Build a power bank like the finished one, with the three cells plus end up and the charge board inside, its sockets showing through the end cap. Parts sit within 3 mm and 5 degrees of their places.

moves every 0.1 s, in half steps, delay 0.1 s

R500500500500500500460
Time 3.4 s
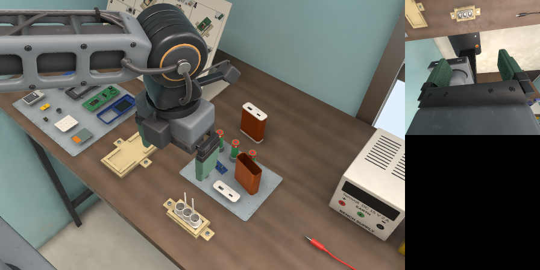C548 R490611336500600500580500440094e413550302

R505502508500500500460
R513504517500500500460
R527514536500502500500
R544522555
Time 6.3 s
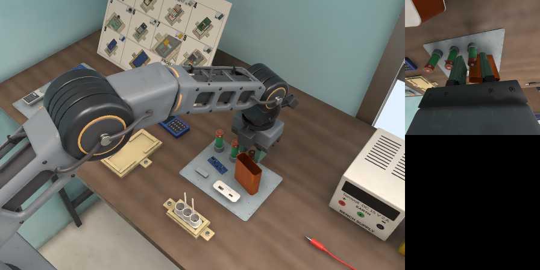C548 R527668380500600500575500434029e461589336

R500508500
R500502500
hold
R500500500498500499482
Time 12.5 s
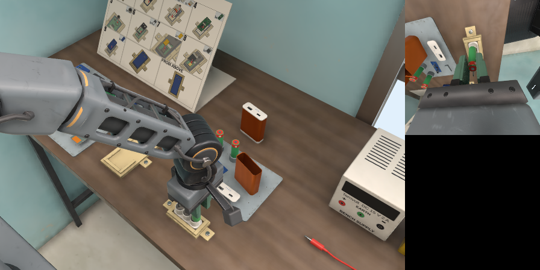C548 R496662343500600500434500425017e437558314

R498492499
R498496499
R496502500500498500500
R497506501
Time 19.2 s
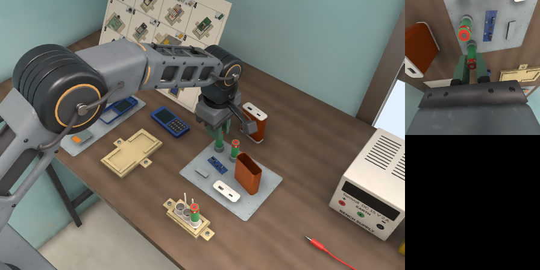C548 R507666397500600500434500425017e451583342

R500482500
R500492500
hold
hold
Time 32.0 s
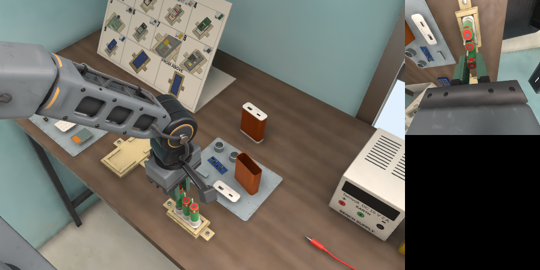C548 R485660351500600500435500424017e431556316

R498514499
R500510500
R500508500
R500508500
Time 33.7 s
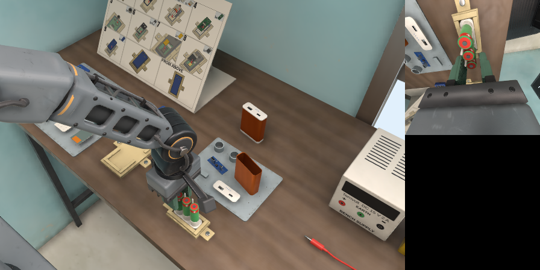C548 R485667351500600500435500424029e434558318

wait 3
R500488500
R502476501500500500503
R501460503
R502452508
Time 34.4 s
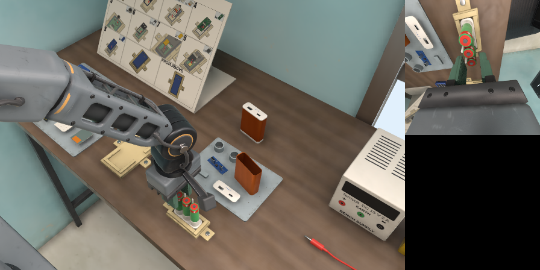C548 R485664351500600500435500424029e433557317

R517456529500504500495
R534468552500508500500
R544490569500510500500
R550508578500512500505
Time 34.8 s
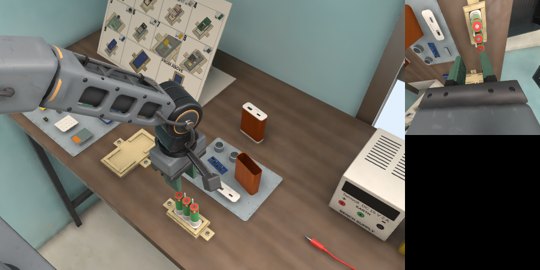C548 R489655357500600500432500426032e432557317

R554522580500514500500
R556532581502514501500
R548544574503512499500
R538554564501508498500
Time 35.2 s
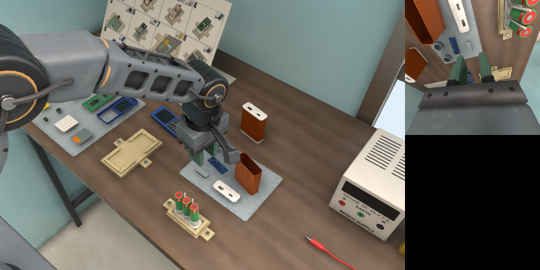C548 R500659374499600500426499433027e443567329

R526556542501506498500
R517554522
R509540508
R503526502
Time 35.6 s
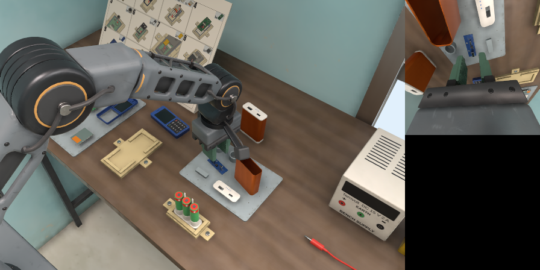C548 R506672384500600500423500437027e451579337

R500512500
hold
hold
hold
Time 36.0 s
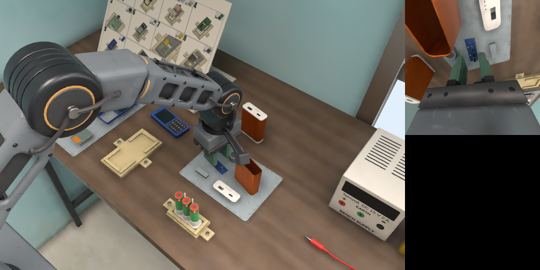C548 R507674384500600500423500437027e452579338

R501510498
R501520498
R498528499
R498530499500502500500
R498526499
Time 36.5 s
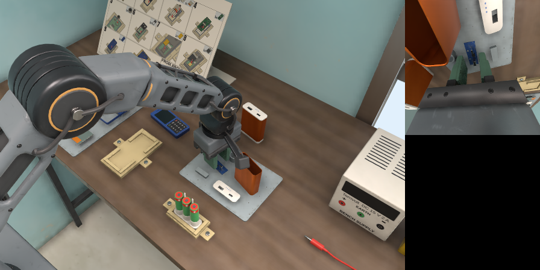C548 R507678384500600500423500437027e452581338

R501518498
hold
hold
R502502501500500500488
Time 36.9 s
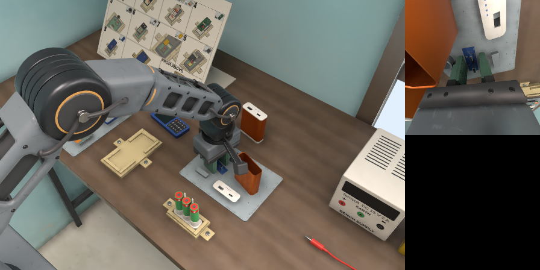C548 R506682384500600500422500437027e453583339

hold
hold
hold
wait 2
R500500500
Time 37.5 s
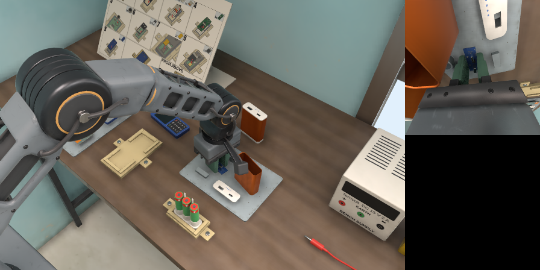C548 R507682384500600500422500437019e454583339

R500494500500500500494
R500484500
R500472500
R498466499
R498474499
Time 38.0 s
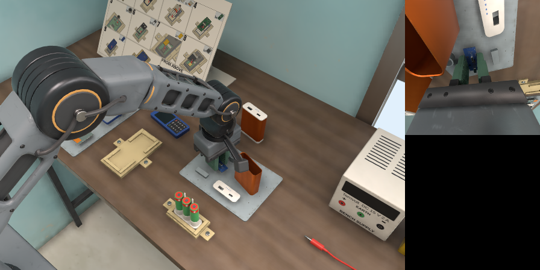C548 R507678384500600500422500437019e453581338

R497484501
R499492502
hold
hold
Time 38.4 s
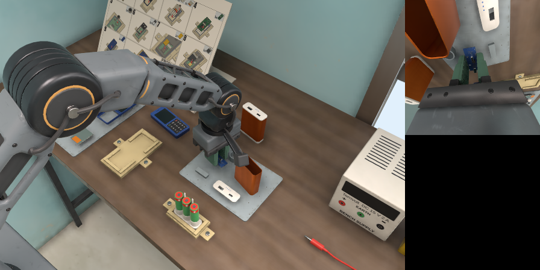C548 R506674384500600500422500437019e451579337

hold
R501490498
R500478493500498500500
R493458484
R486442473500496500500
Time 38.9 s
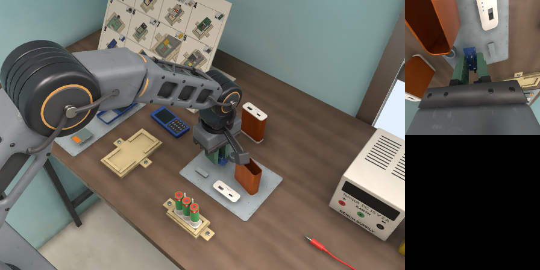C548 R506672383500600500422500437019e451578337

R479436454500492500500
R472440436499490502500
R465450424499490502500
R463460419499490502500
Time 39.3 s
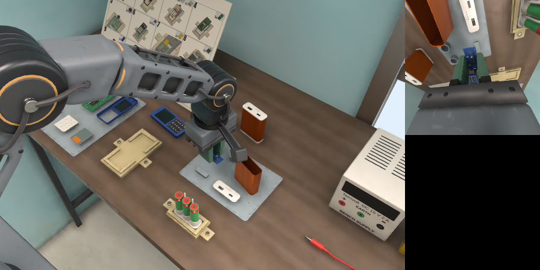C548 R502659374500600500426500433019e444567328

R461472415499488502500
R458484415499488502500
R464498426500490500500
R471510440498492499500
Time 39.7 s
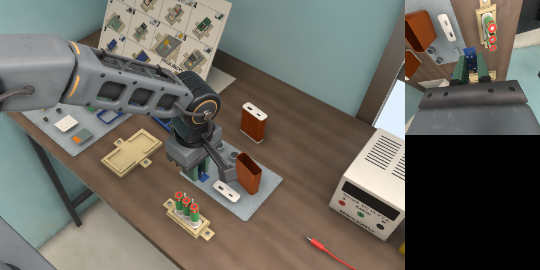C548 R492653354499600501432500427019e432556315

R485522463497494501500
R496528483
R501526494
R499518497
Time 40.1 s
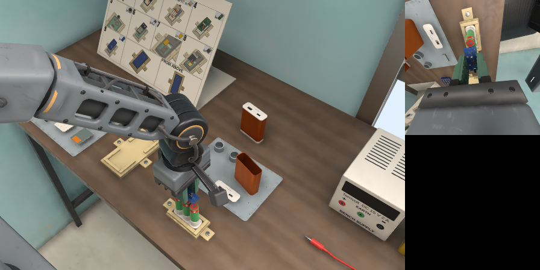C548 R490658347499600500435499424019e432556314

hold
hold
R502500501
hold
hold
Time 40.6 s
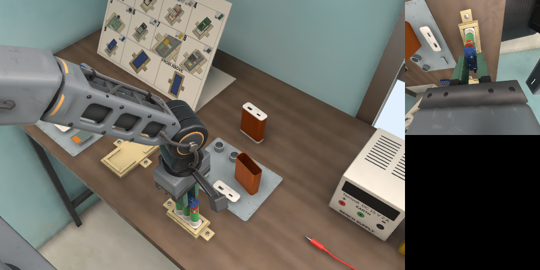C548 R490659347499600500435499424019e433556314

R499504502
R501508503503500499500
R501510503
R500510500
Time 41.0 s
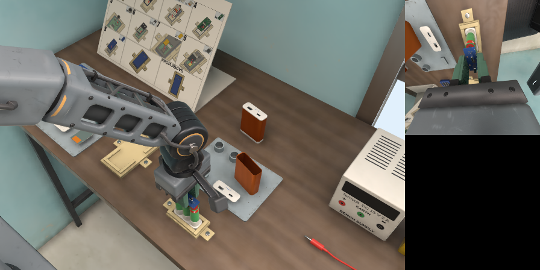C548 R490660348500600501435501424019e433556314

R500508500
hold
R500502500
hold
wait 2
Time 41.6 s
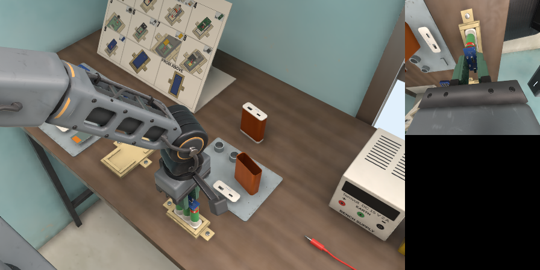C548 R490662348500600501435501424019e434557315

R500502500
R500504500
R500506500
R500504500500500500515
R500502500500500500512
